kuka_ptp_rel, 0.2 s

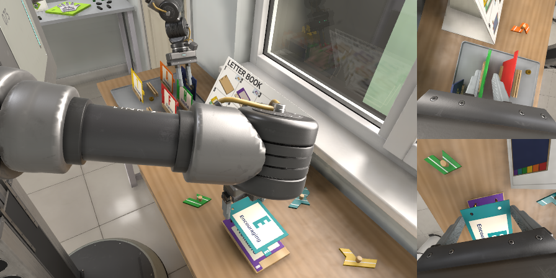R joints 79 19 -115 85 -61 -8 -124, 514 -176 82, 0 0 -100, 98 17 0, 101. L joints 84 53 -121 75 -43 29 -140, 521 409 127, -2 -45 -89, -98 -17 11, 26. Torso joints 836. Base. Camera 271 -577 730, 25 70 -67, 94 -33 0

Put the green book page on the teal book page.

R: PTP_REL {A1 -1.92, A2 -0.55, A3 -0.61, A4 -2.41, A5 1.86, A6 -0.48, A7 -1.67}
R: GRIP(91.3)
L: PTP_REL {A1 -1.43, A2 -0.32, A3 0.10, A4 -0.79, A5 1.23, A6 -0.17, A7 -0.29}
